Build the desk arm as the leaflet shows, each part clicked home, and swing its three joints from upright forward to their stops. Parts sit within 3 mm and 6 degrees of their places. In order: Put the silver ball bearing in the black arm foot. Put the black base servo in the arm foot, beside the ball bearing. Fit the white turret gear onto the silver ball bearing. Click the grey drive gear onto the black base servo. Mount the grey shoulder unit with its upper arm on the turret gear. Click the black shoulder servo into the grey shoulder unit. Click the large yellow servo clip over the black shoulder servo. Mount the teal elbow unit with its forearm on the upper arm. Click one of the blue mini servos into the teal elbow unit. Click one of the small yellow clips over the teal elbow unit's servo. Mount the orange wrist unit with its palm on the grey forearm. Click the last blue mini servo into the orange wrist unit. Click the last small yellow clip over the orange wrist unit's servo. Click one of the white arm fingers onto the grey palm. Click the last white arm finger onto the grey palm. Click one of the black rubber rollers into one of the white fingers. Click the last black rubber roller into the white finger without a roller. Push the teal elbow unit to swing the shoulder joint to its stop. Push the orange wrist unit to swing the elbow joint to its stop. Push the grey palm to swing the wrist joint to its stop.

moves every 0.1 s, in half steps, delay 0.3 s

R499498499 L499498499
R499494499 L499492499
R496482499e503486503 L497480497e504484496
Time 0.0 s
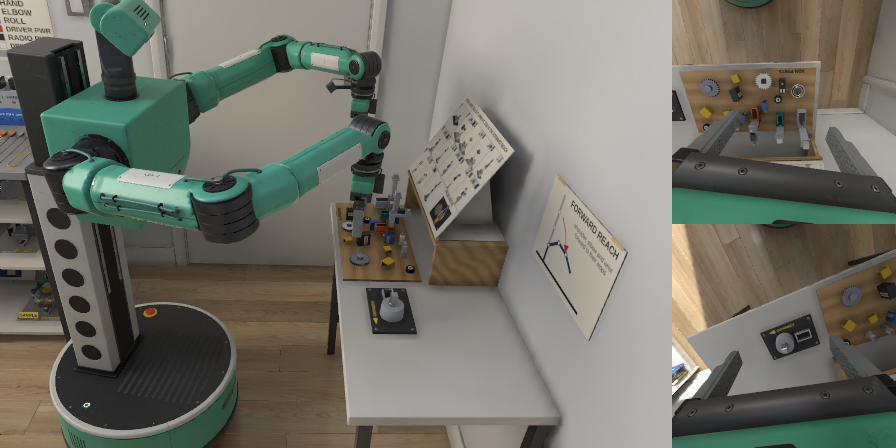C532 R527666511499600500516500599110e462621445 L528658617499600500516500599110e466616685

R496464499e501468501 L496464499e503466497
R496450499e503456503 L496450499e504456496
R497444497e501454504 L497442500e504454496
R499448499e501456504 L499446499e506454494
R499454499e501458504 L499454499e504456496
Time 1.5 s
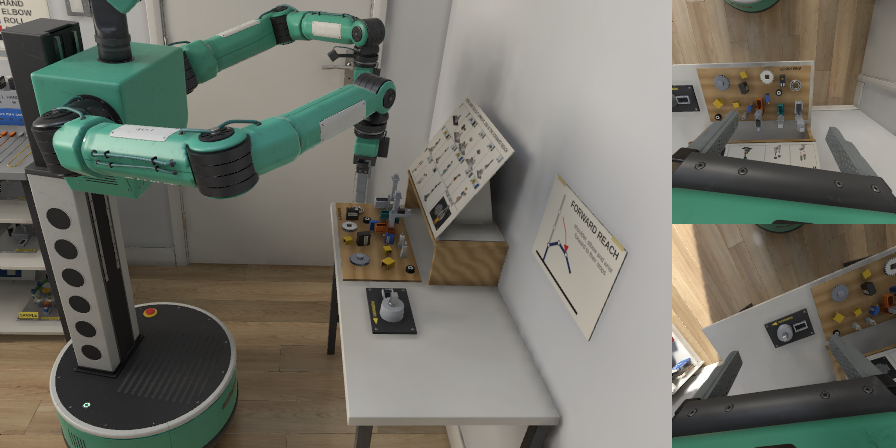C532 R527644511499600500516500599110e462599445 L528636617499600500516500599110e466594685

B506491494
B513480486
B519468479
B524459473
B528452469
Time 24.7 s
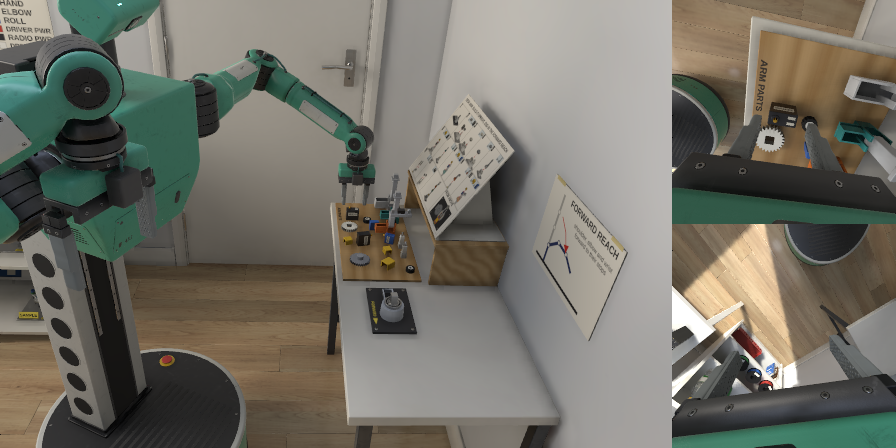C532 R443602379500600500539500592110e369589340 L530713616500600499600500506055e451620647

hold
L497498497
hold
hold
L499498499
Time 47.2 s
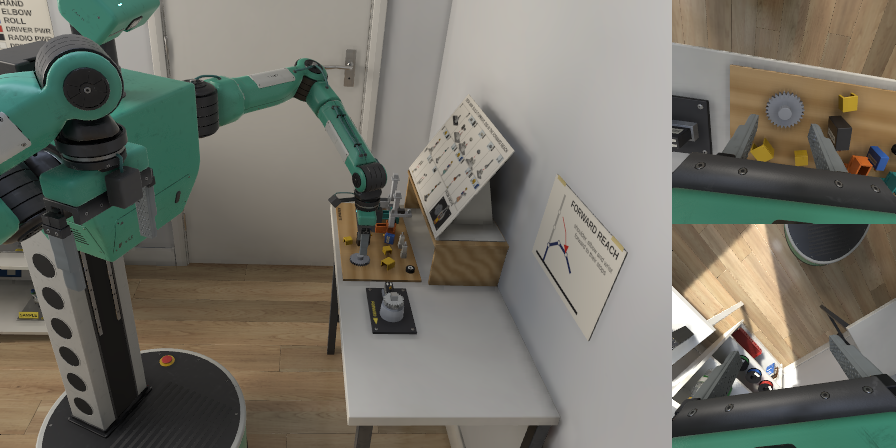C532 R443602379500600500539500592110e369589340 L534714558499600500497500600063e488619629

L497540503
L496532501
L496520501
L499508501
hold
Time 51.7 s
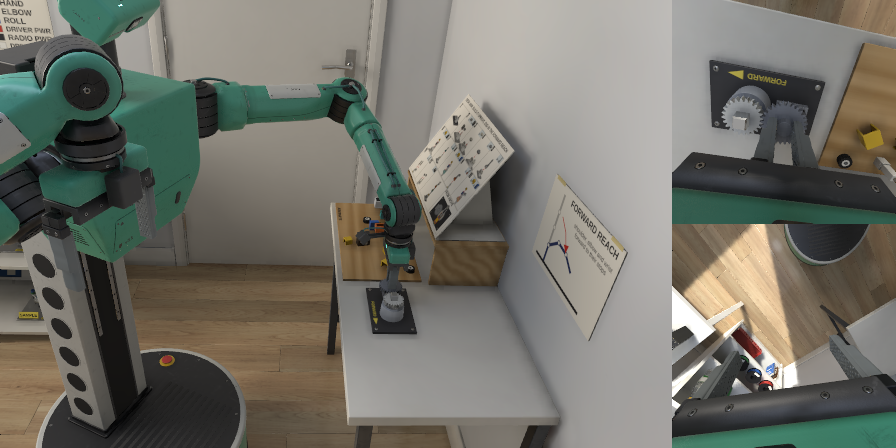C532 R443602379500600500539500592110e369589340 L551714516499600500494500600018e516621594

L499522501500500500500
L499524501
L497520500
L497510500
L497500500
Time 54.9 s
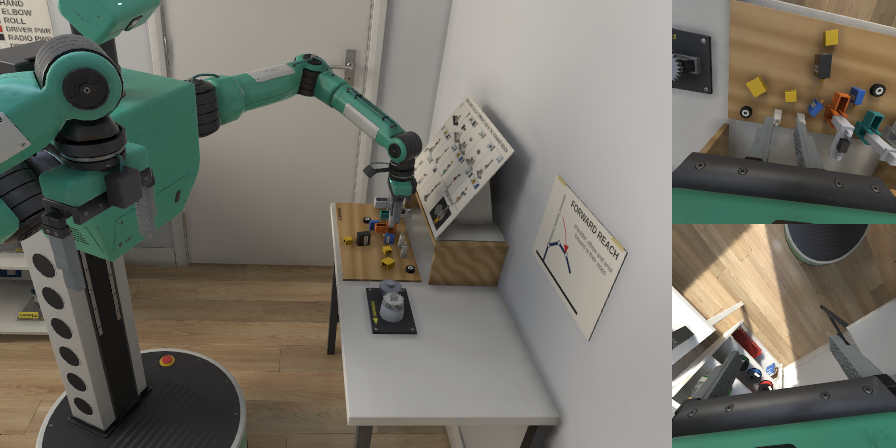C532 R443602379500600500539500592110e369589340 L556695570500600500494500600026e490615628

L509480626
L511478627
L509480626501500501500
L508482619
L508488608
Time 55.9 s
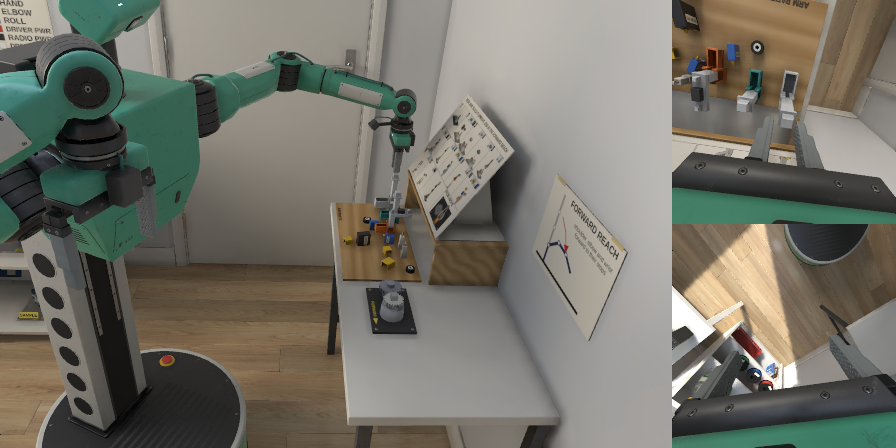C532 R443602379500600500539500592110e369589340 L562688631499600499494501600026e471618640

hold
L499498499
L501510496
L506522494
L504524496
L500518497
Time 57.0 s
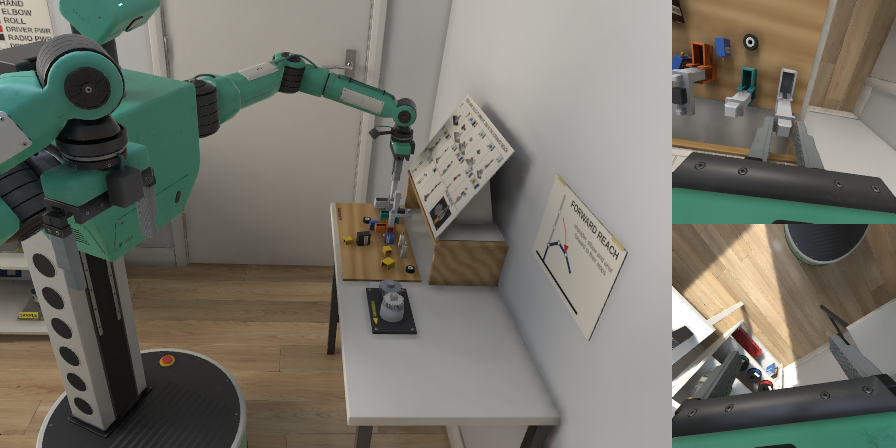C532 R443602379500600500539500592110e369589340 L563695632499600500494500600026e473618639

L497496500500500500474
L497496497
hold
hold
hold
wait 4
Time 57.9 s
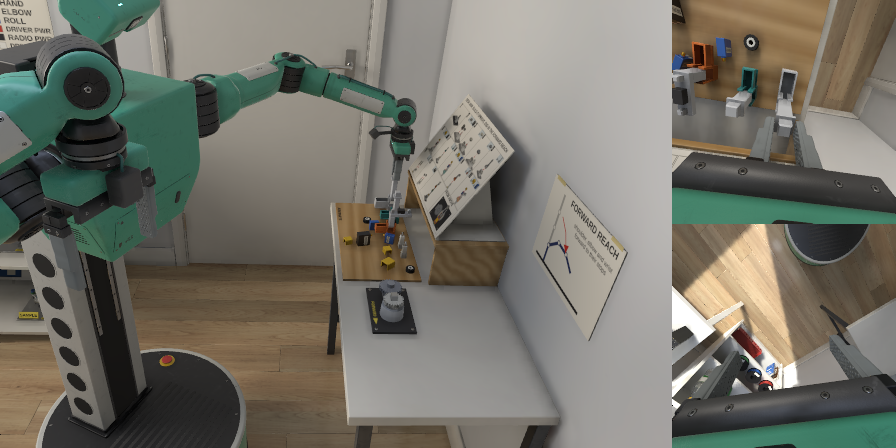C532 R443602379500600500539500592110e369589340 L563695631499600500494500600015e473618639

hold
L497484500
L497464500
L499436499
L499414496
L497392491
L497380486
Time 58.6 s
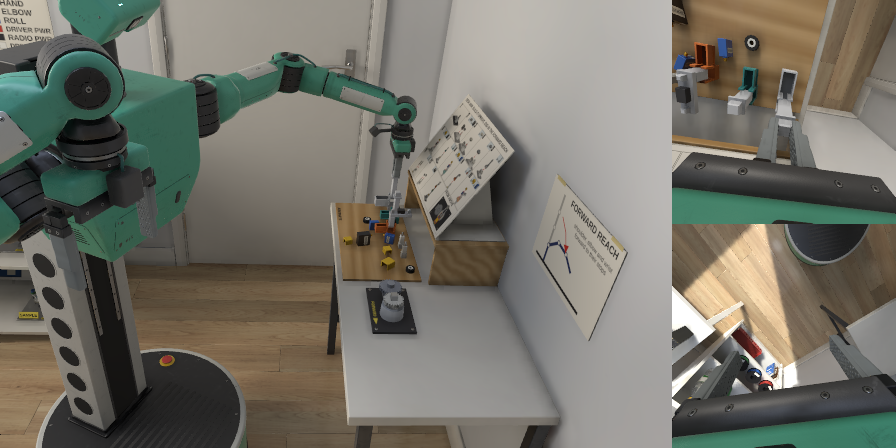C532 R443602379500600500539500592110e369589340 L563692631499600500494500600015e472618639

L496388476
L495408463
L493444445500500500500
L492476426
L492496404
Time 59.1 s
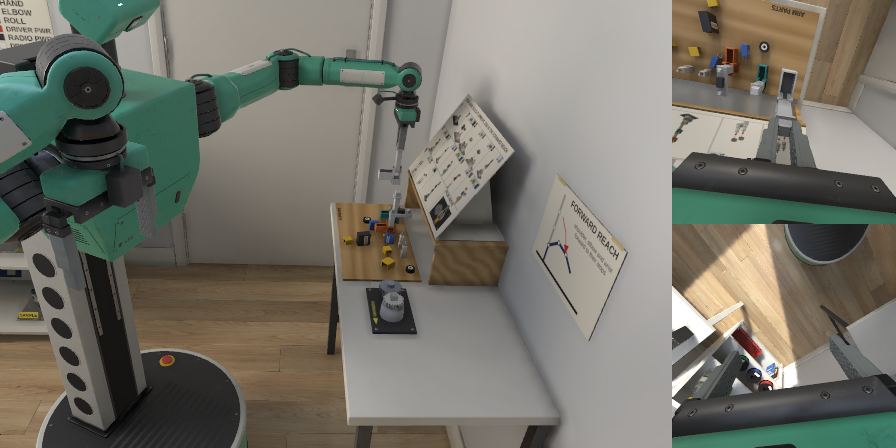C532 R443602379500600500539500592110e369589340 L563665629500600500495500600015e471616640

Re503500500 L489500384e524488487
L488502374e528484483
L488502374
L487508373
L488510371
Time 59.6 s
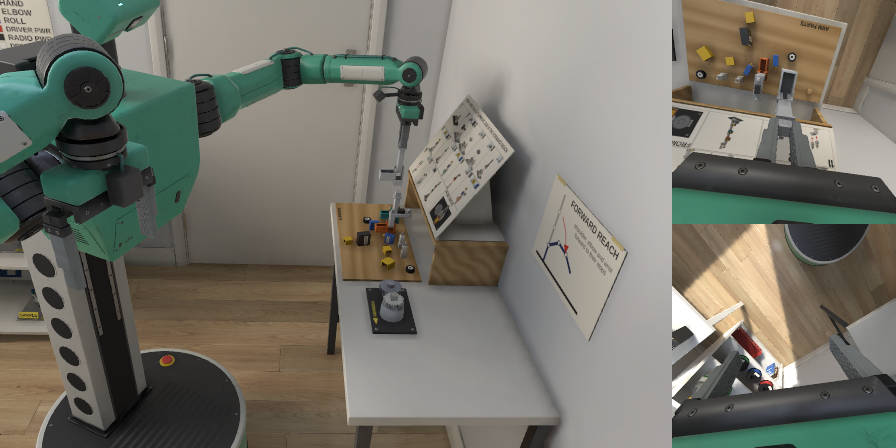C532 R443602379500600500539500592110e369589340 L561658607499600500495500600015e474615638

L488512374e553484462
L488512374e554478458
L488512374
L488514374
L487518375
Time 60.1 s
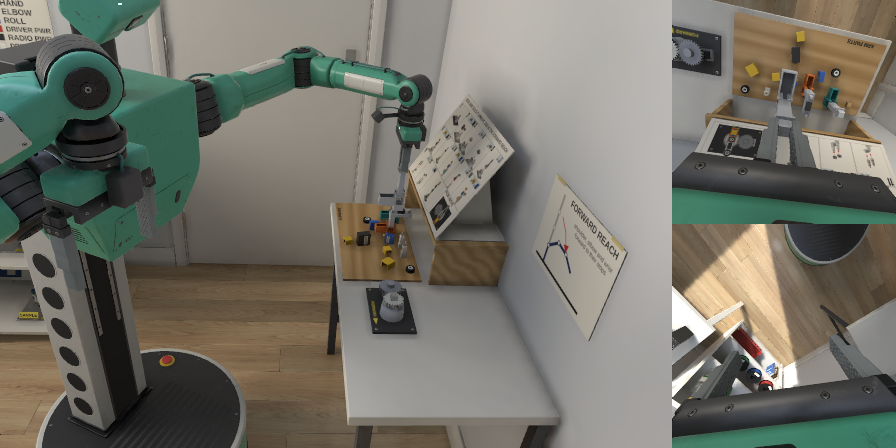C532 R443602379500600500539500592110e369589340 L558661573499600501495499600015e485611631

L488518374
L488518377e563490424
L488520377e561488417
L488522380e556492417
L488522385e553500411
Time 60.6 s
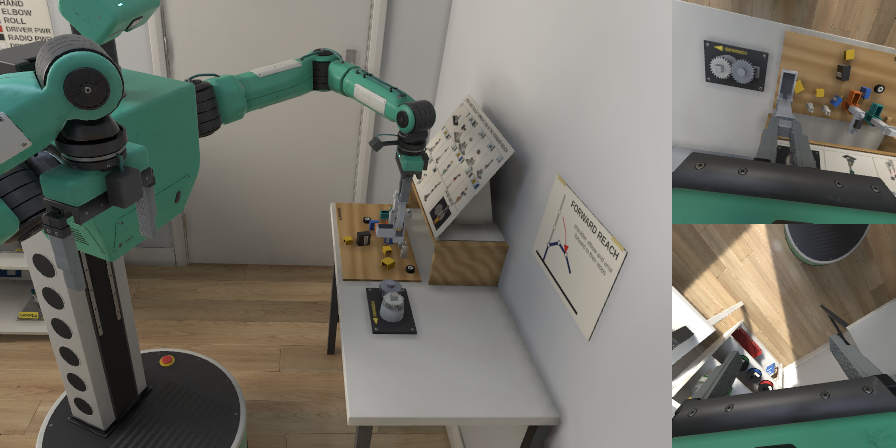C532 R443602379500600500539500592110e369589340 L555666539499600501494499600015e502608615

L489520404e543506421
L492518426e530504439
L495522458
L497528483
L499520496
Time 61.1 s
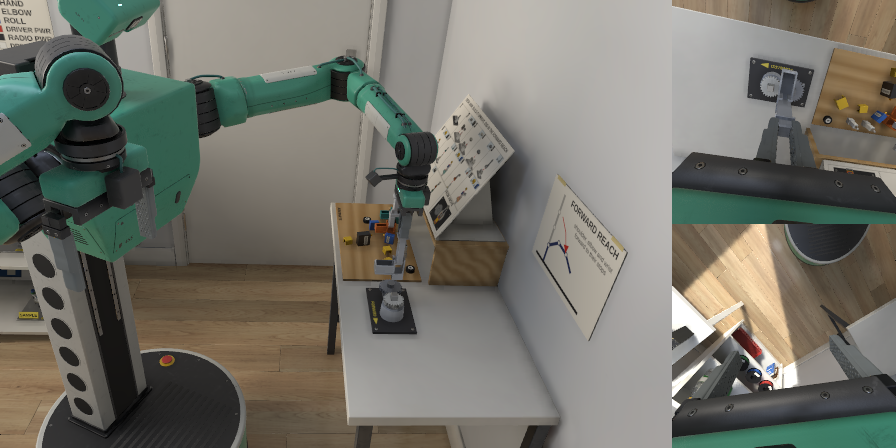C532 R443602379500600500539500592110e369589340 L552672508499600501494499600015e516606593

L499504501499498499500
hold
hold
L499498501
hold
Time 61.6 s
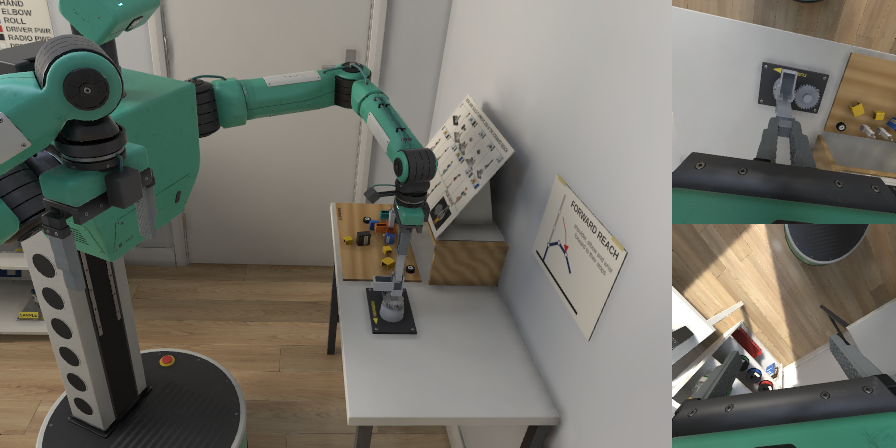C532 R443602379500600500539500592110e369589340 L552677502499600500494500600015e518608588

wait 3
L499502504500502500500
L497504506
L496508504
L497508503
L499510501
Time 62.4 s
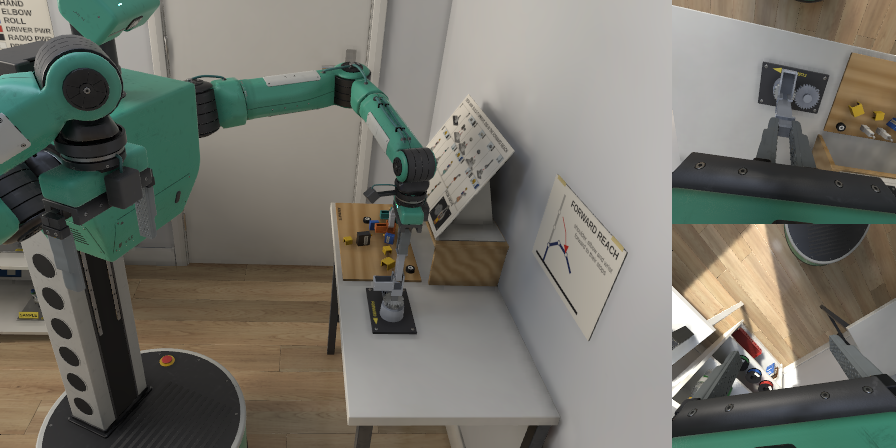C532 R443602379500600500539500592110e369589340 L551677502500600500494500600015e518608588

L499508501
L499506501
hold
hold
hold
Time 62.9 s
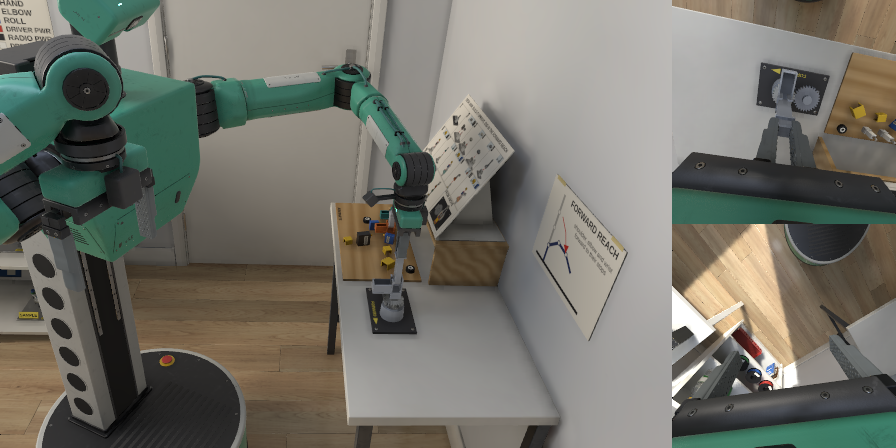C532 R443602379500600500539500592110e369589340 L551680503499600500494500600015e518610589

L499504501
L499512501
L499516501
L499516501
L499520501500500500500
L499524501
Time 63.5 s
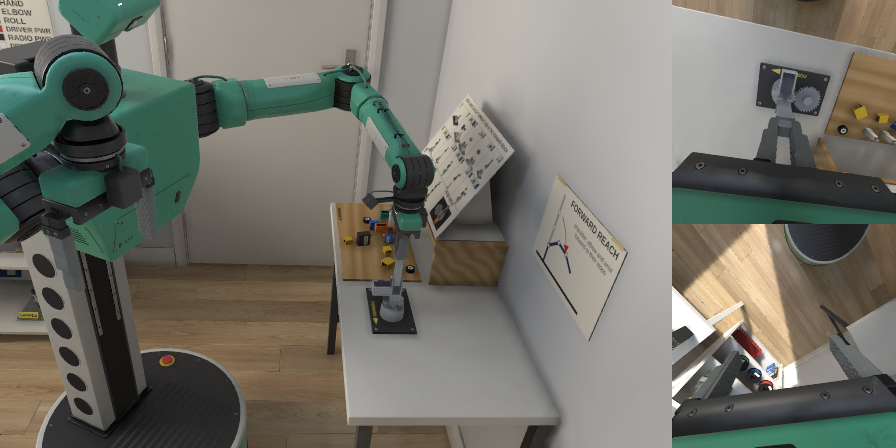C532 R443602379500600500539500592110e369589340 L551682503499600500494500600015e518610589

hold
hold
L497508503
L497496503
L497494503
Le501494496
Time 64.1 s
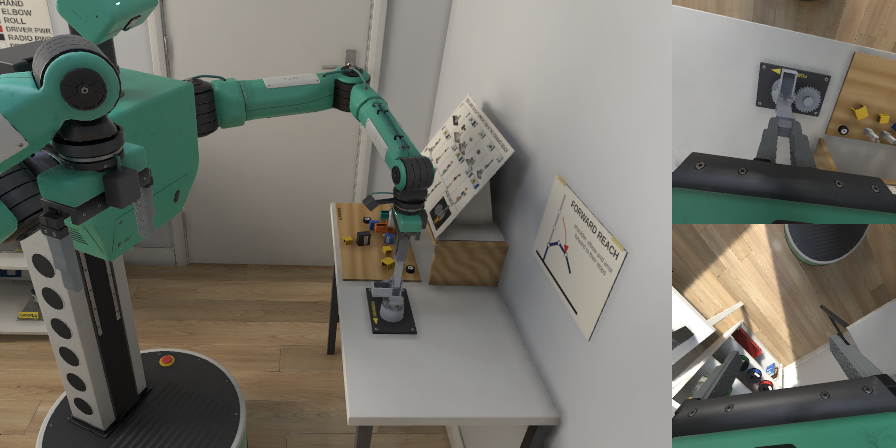C532 R442602379500600500539500592110e369589340 L551682503500600500494500600015e519611588

hold
hold
L499496501500500500513
L499498501
hold
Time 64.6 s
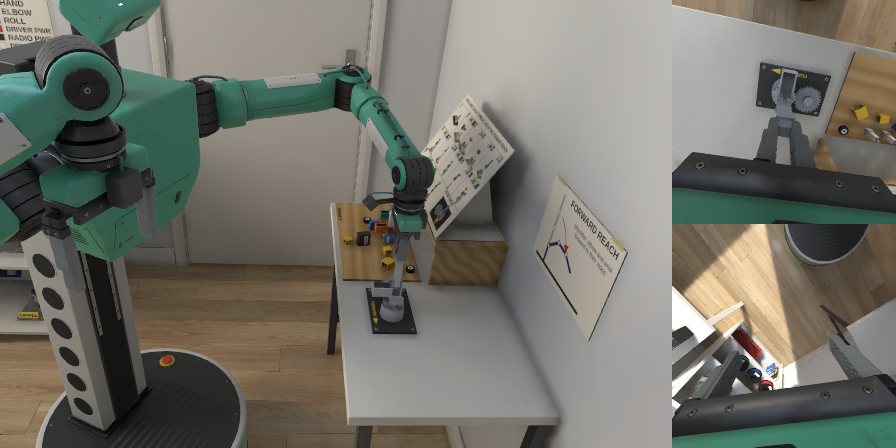C532 R443602379500600500539500592110e369589340 L551682503500600500494500600015e518610588

hold
hold
hold
hold
L499480501500500500504
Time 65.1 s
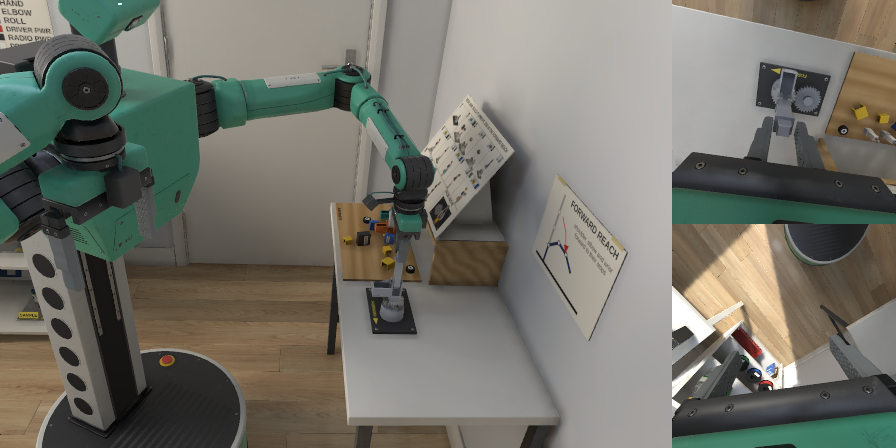C532 R443602379500600500539500592110e369589340 L551682503500600500494500600028e518610588

L497460503
L497454508
L494464520500498497500
L490490544499496496500
L487512569500494494500e470502561
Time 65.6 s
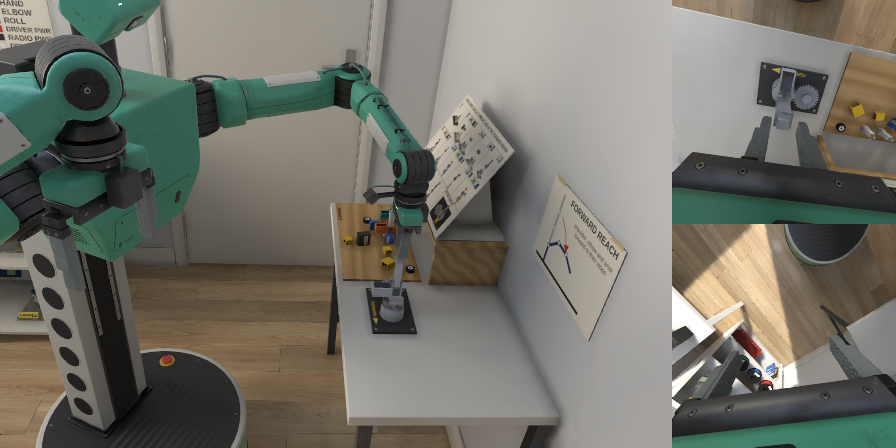C532 R443602379500600500539500592110e369589340 L551677503499600500494500600032e518609589

L482530596500492492500e459510575
L478538609501492490500e444516592
L475544617501492490500e437522590
L477546616501490490500
L478550614503490489500
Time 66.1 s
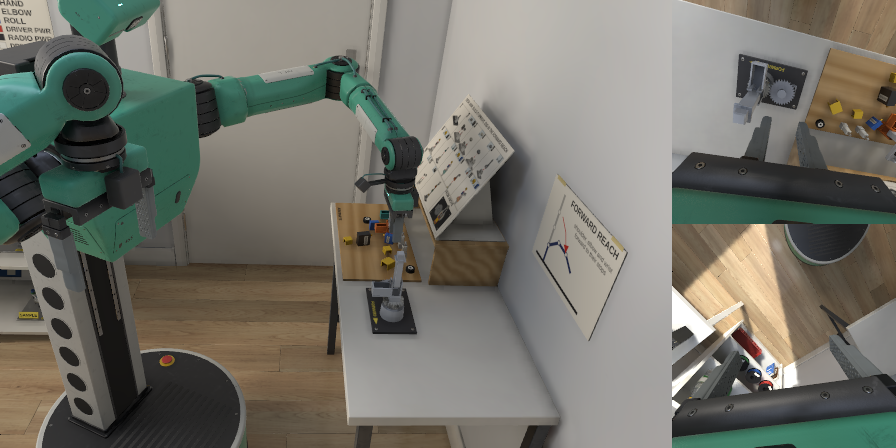C532 R443602379500600500539500592110e369589340 L548679520505600500489500599032e511608602

L477554613503490489500
L477556610503492489500
L477558610501492490500
L480560607501490490500
L480558602501492490500
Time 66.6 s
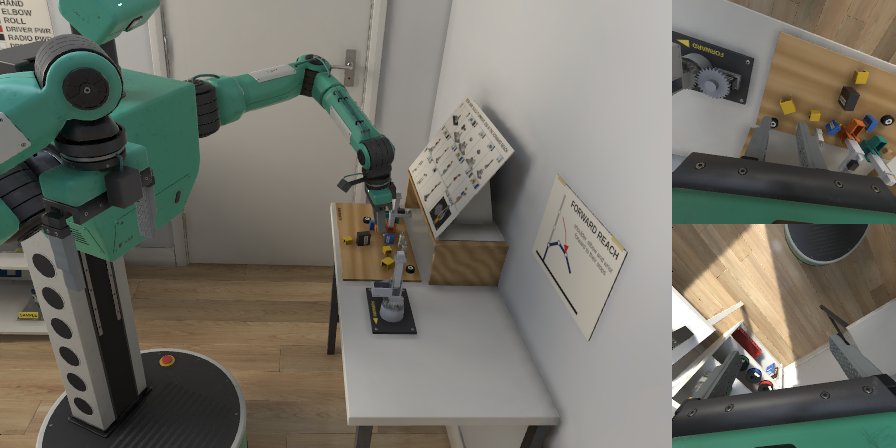C532 R443602379500600500539500592110e369589340 L543692551515599503481500598032e492615626

L483548582503494492500
L485540559503494494500
L491536534
L496532516
L499520504
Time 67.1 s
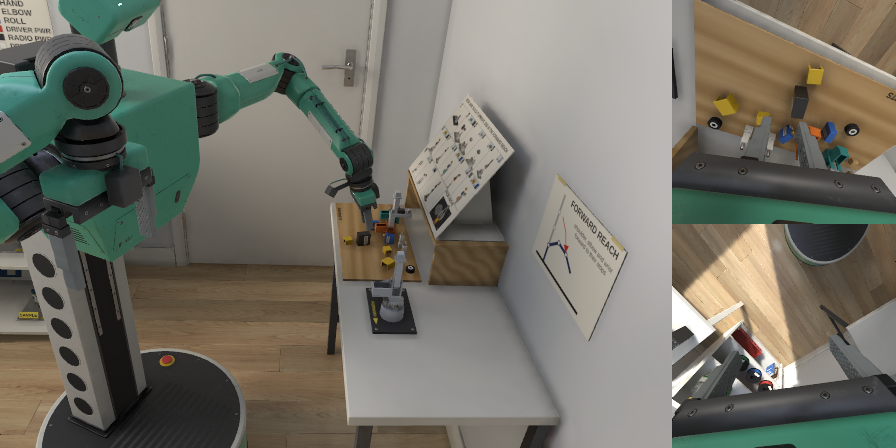C532 R443602379500600500539500592110e369589340 L538708576523597505474501597032e472619640

hold
hold
hold
hold
hold
L499496499
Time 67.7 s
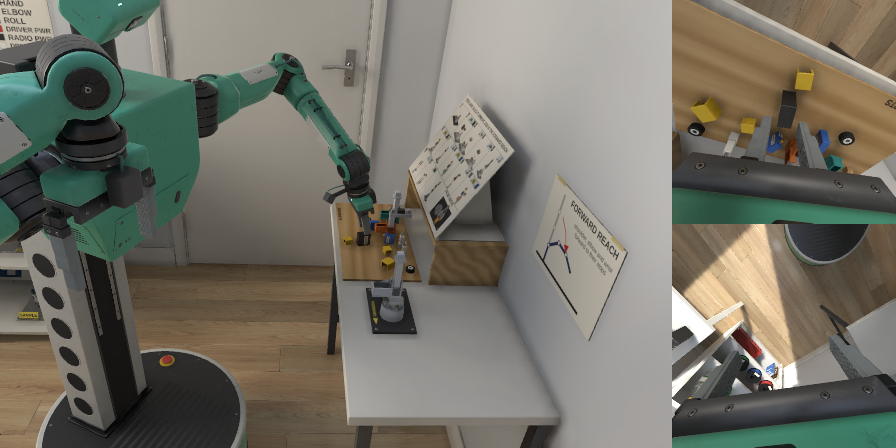C532 R443602379500600500539500592110e369589340 L538714579524597506473501596032e471619640

hold
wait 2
L497514503501500499500
L496530504
L494534503
L496526501
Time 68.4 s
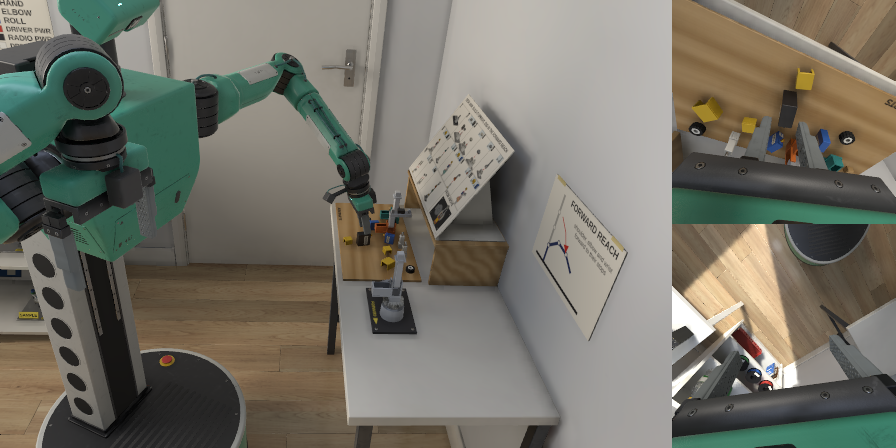C532 R443602379500600500539500592110e369589340 L538713579524597506473501596032e471619640

L499514501
hold
hold
hold
L497498500501500499468
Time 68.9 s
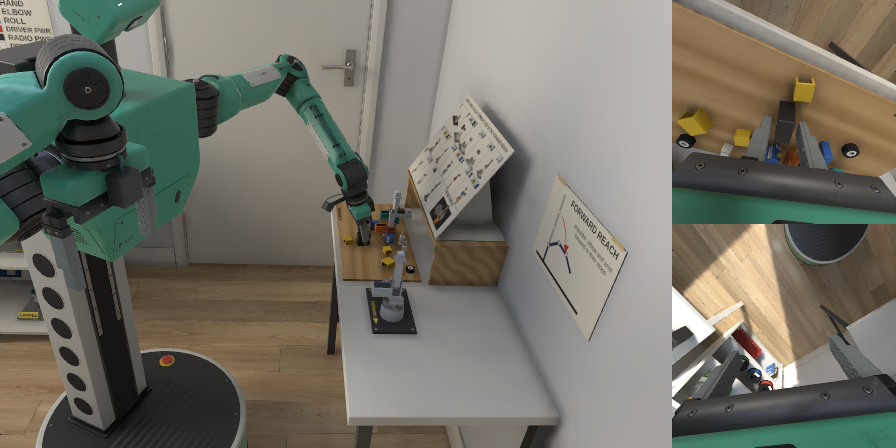C532 R443602379500600500539500592110e369589340 L537720580524597507473500596032e473620639

hold
hold
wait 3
L499480499
L500460494
L499446476497500500500
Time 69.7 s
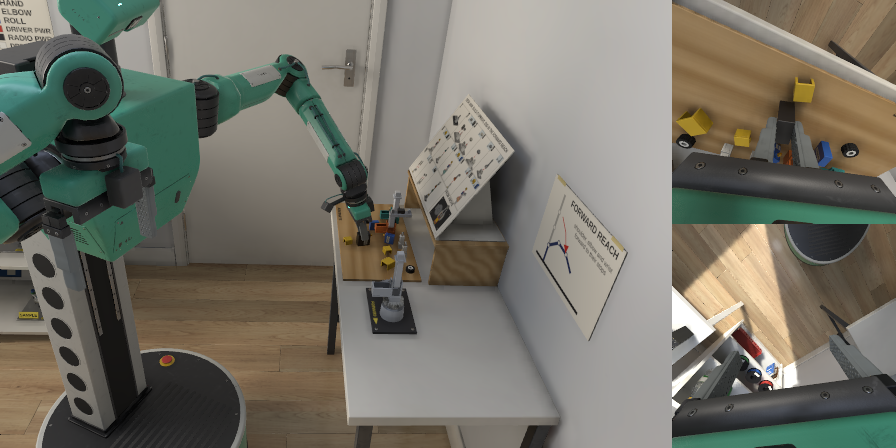C532 R443602379500600500539500592110e369589340 L537720580525597507473500596019e473620639

L499442453497504500500
L499450422499506499500
L499462397496508499500e564494465
L501470384496510499500e578492454
L501470381496510499500e581490445
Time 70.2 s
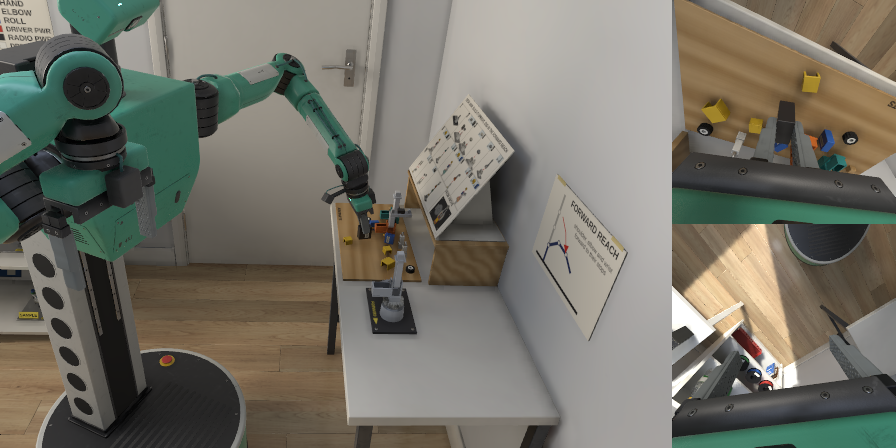C532 R443602379500600500539500592110e369589340 L537710575525597506474501597019e472619639

L496470383496510499500e580494438
L499468383494510500500e577494433
L499470383494510500500e577492427
L498470384496510499500e573492423
L498470384494510497500e567490420
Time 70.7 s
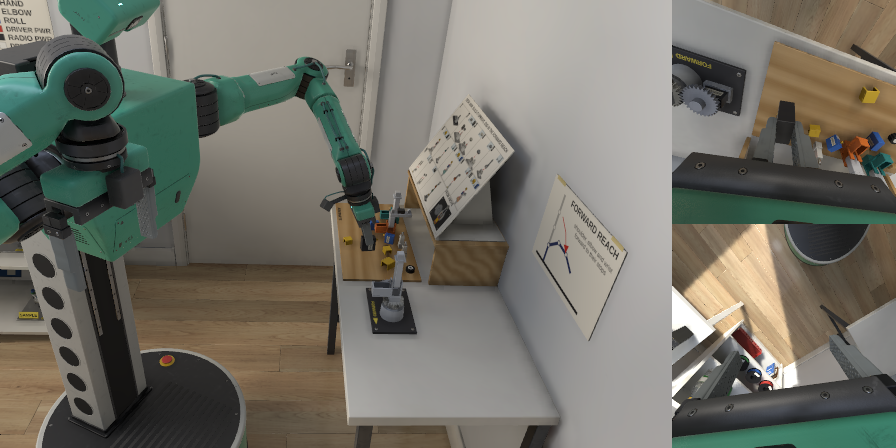C532 R443602379500600500539500592110e369589340 L537702545526596501482504598019e491618627

L501472387496510499500e563488416
L505478402496510499500
L513490425496508499500
L520504458
L524510482
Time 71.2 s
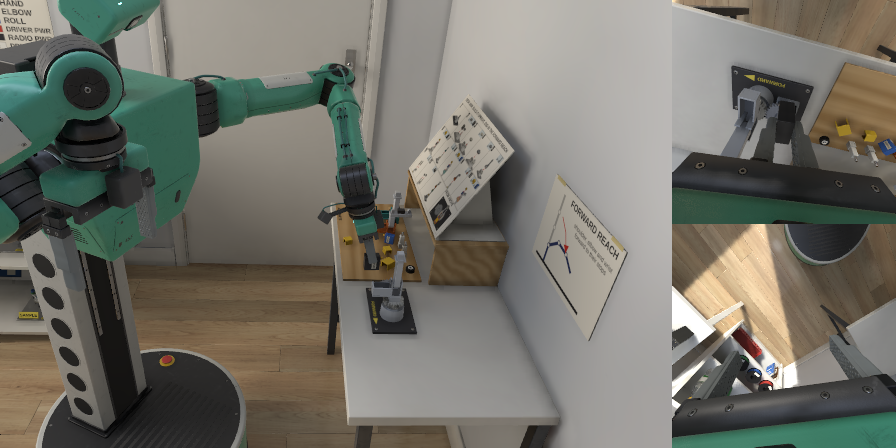C532 R443602379500600500539500592110e369589340 L537694514527596495491508599019e510615605

L517508497
L504502501
hold
hold
hold
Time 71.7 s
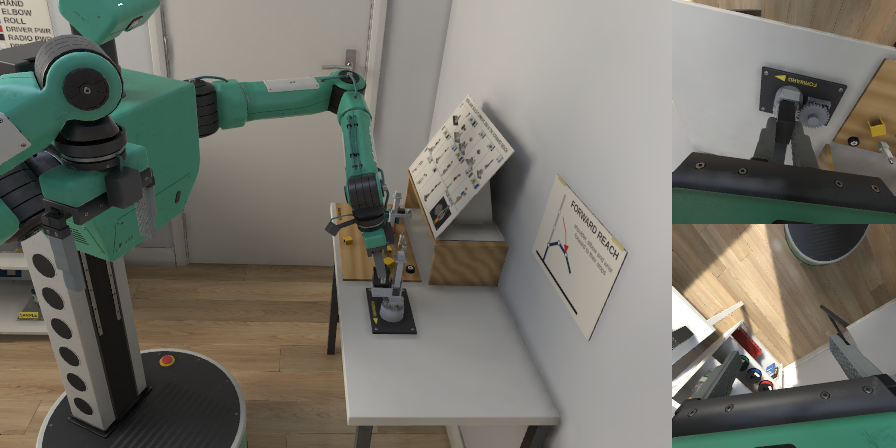C532 R443602379500600500539500592110e369589340 L542695502527596492495510599019e515616596

hold
hold
L497500503
hold
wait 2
L504498501
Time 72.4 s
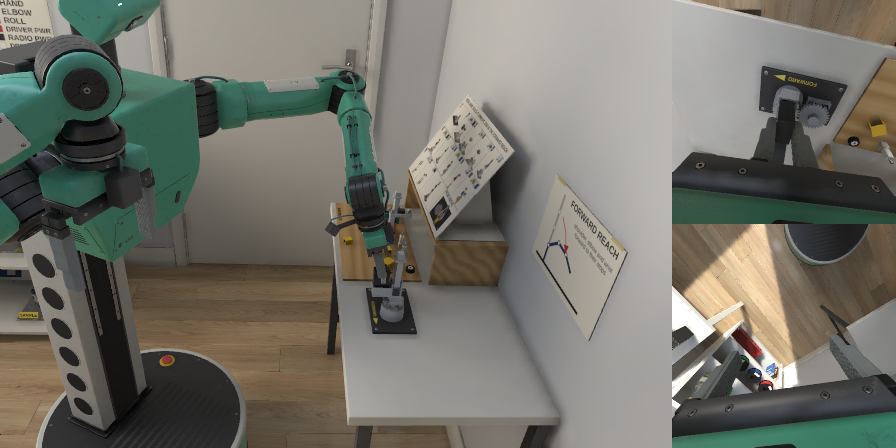C532 R443602379500600500539500592110e369589340 L542695503527596492495510599019e515616596

L510500501499500501500
L507502501
L503504503
L501504501
L501504501
L500504506
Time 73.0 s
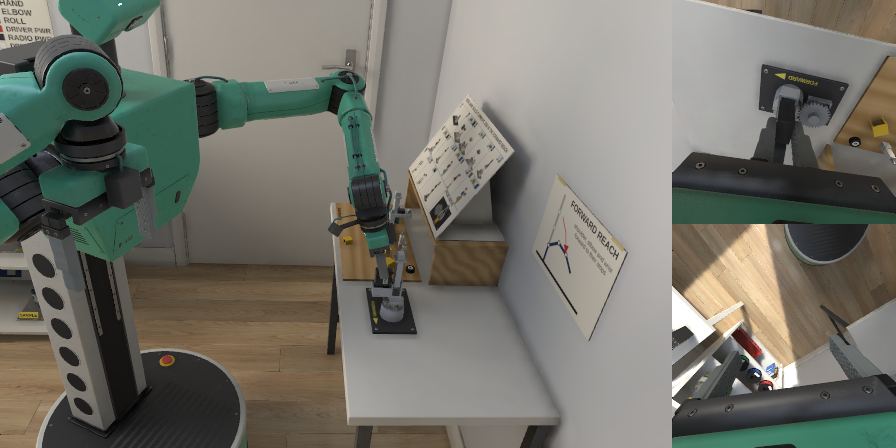C532 R443602379500600500539500592110e369589340 L543696503526596491495510599019e515617596

L500502508
L500500508
L500500508
L501504507503500500500
L501506504506500500500
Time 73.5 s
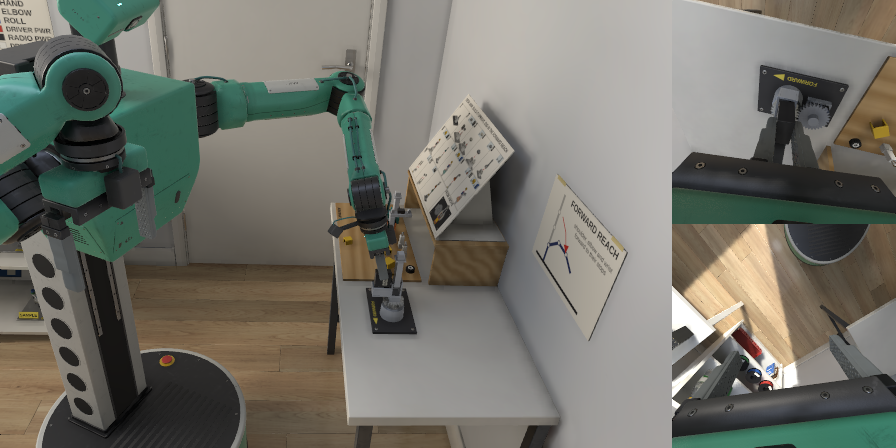C532 R443602379500600500539500592110e369589340 L543697503526596491495511599019e515617596

L500508500514500500500
L499508499523500500500e526490449
L499504499517500500500
L499500501
hold
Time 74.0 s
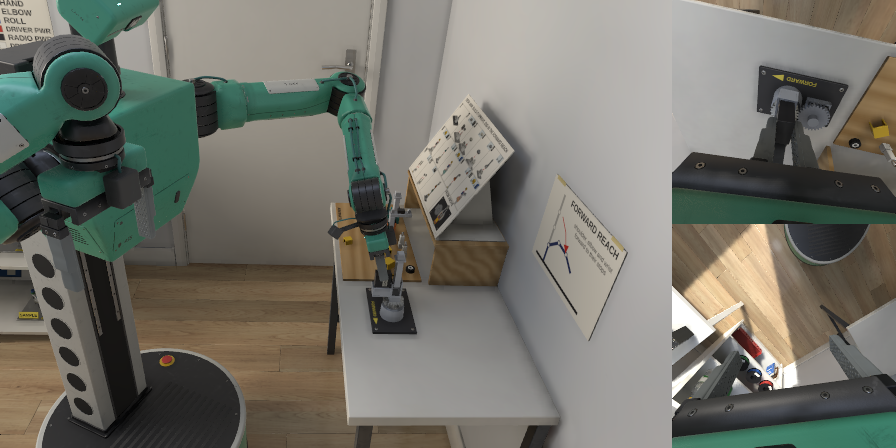C532 R442602379500600500539500592110e369589340 L543698503526596494495507600019e516617594

hold
L499506501
L497512500
L497516500
L499516501
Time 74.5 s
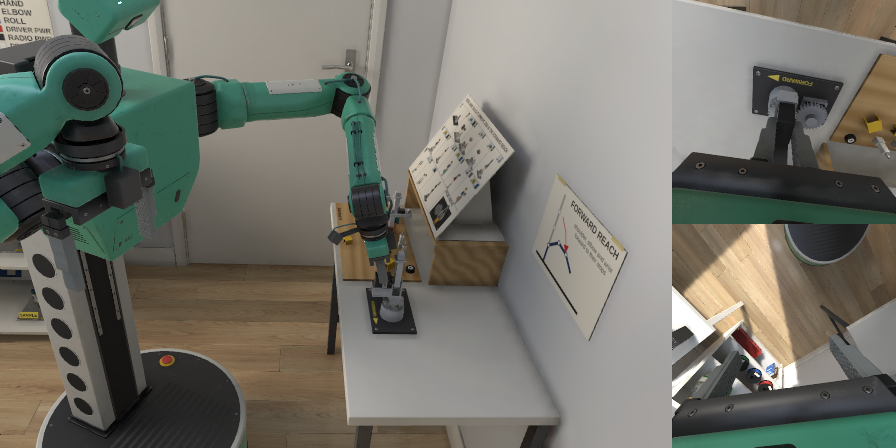C532 R443602379500600500539500592110e369588340 L543699503526597501495500600019e518616590

L497516503
L497514503500500500500
L497518503
L497522503
L499522501
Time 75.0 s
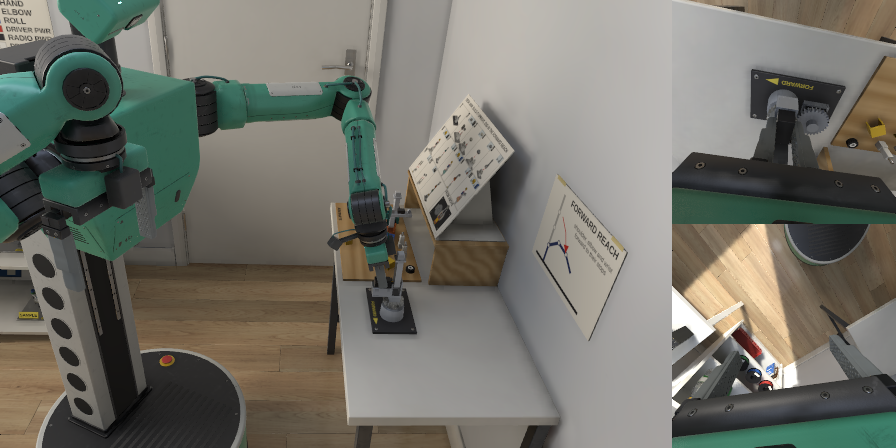C532 R442602379500600500539500592110e369588340 L543702502526597502495500600019e518618589

L497520503
L497508503
L497496503
L497492503
hold
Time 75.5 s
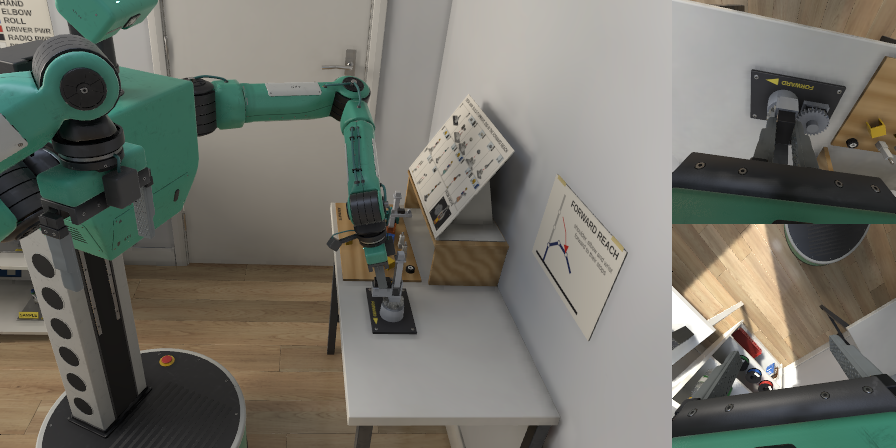C532 R442602379500600500539500592110e369588340 L543703502526596502495500600019e518618589

hold
hold
L499494501500500500513
L499498501
hold
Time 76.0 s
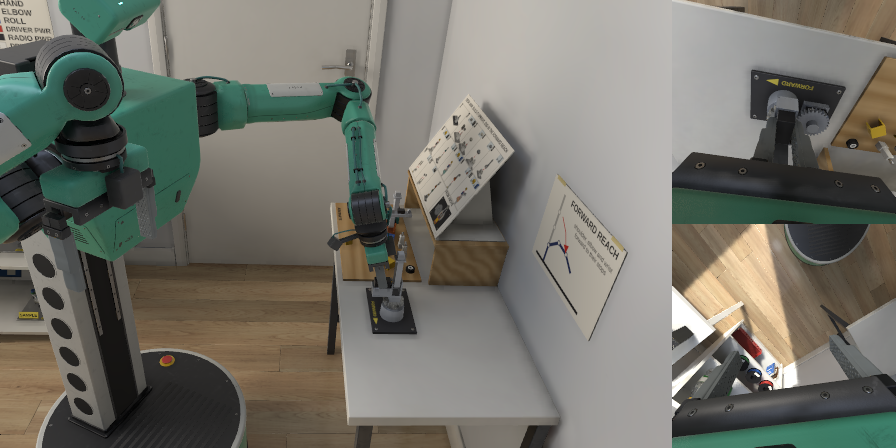C532 R443602379500600500539500592110e369588340 L543703502526597502495500600019e518618589

hold
hold
hold
hold
L499478501500500500507e501486499
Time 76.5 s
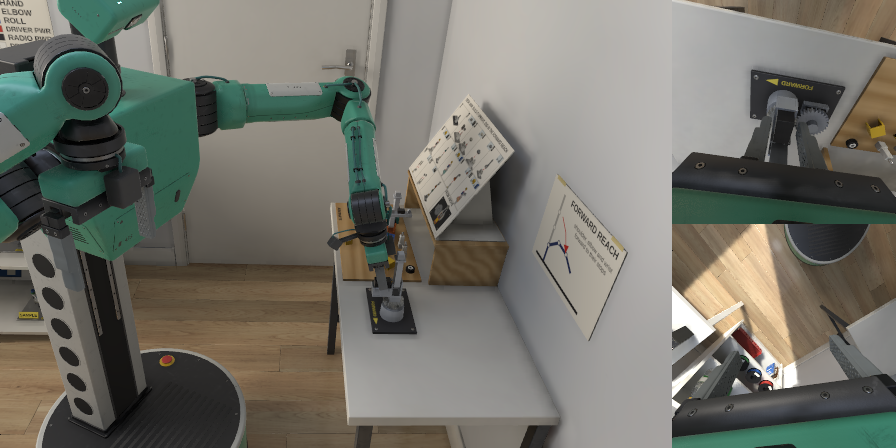C532 R442602379500600500539500592110e369588340 L543702503525597502495500600032e518618589

L499458501e499474501
L496450504
L494454511500496500500
L491472537500484500500
L487494566500474500500
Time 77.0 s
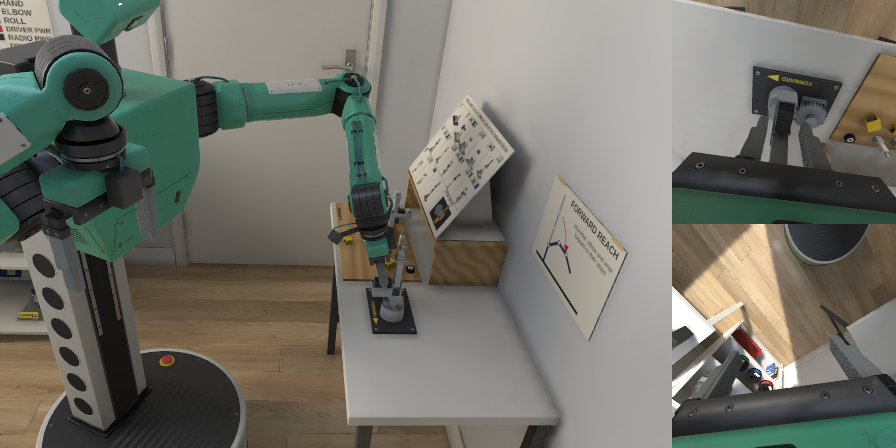C532 R443602379500600500539500592110e369589340 L543697503526597502495500600039e518616589

L497514596500464500500
L511528613500458500500e459510572
L523540618500456500500e459514566
L530544613500458500500e460516556
L536548608500460500500e464518546
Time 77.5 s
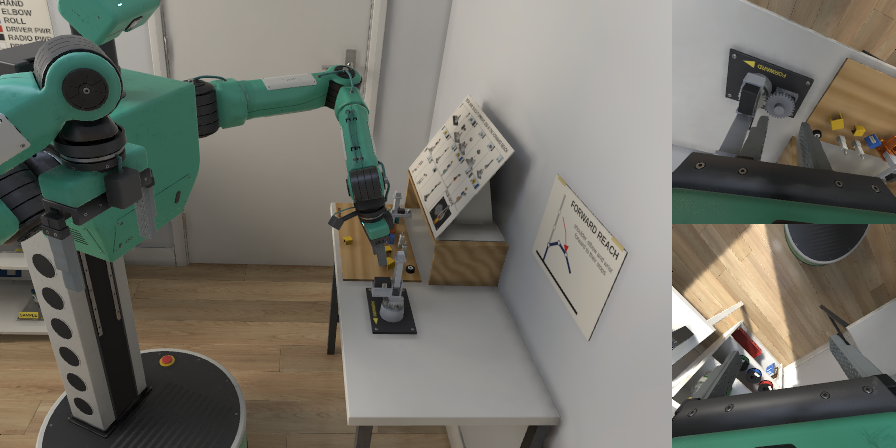C532 R442602379500600500539500592110e369589340 L542694519525597507473500596039e513614601

L536546599500462500500e470514538
L531538579500470500500e481512521
L524530558501478499500e489508514
L513528533501488499500e499506501
L504528513
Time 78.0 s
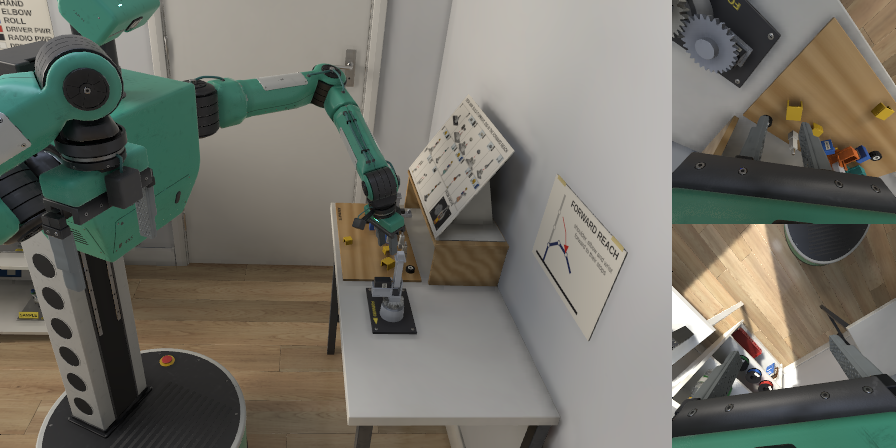C532 R443602379500600500539500592110e369589340 L551707547520597515440500580039e502618615

L500518503
L499506501499500499500
hold
hold
hold
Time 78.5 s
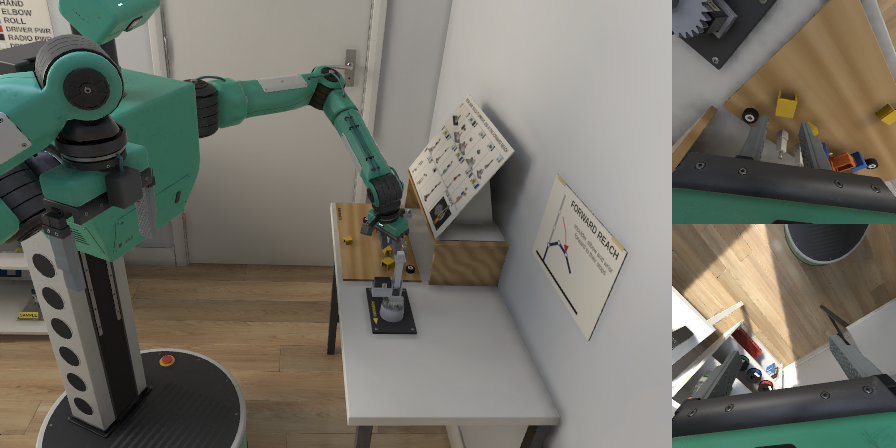C532 R443602379500600500539500592110e369589340 L554714553519597517434500575039e501620616

hold
L499498499
hold
L499498499
hold
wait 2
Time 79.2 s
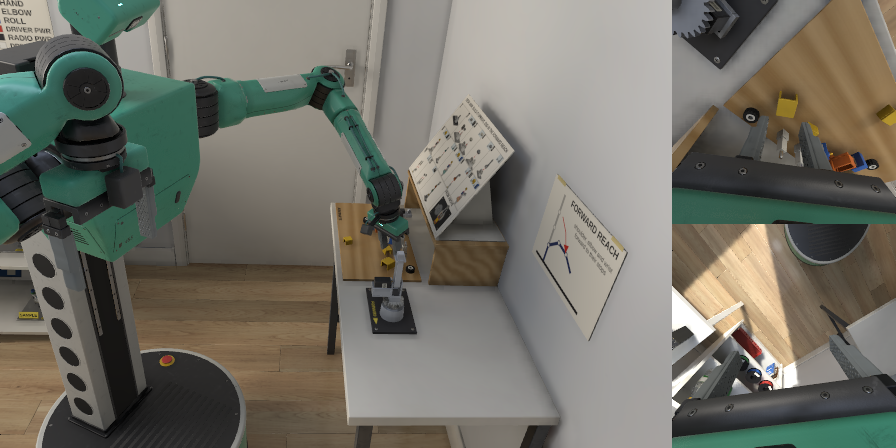C532 R443602379500600500539500592110e369589340 L554713553519597517434500575039e501620617

L497512500
L496528501
L496542501501500501500
L496548501
L499538501
L497524500
